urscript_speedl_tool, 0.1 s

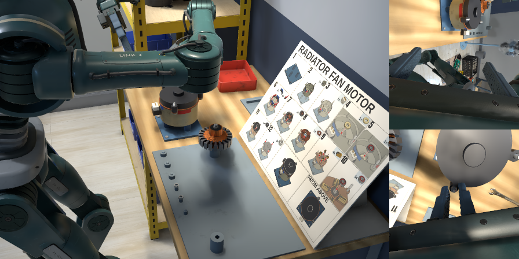R 20 588 1045, 0 100 -1, -83 0 56, 17. L -202 532 1204, 40 59 -70, -5 -75 -66, 110. Base. Camera 711, 0 57 82, 100 -1 0

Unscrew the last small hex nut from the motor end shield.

speedl(in_tool([0.005, 0.001, 0.000, 0.00, 0.00, 0.00]), a=5) # right
rq_move(234) # right
speedl(in_tool([0.000, 0.000, 0.000, 0.00, 0.00, 0.00]), a=5) # left
rq_move(0) # left
set_base([0.000, 0.000, 0.00])
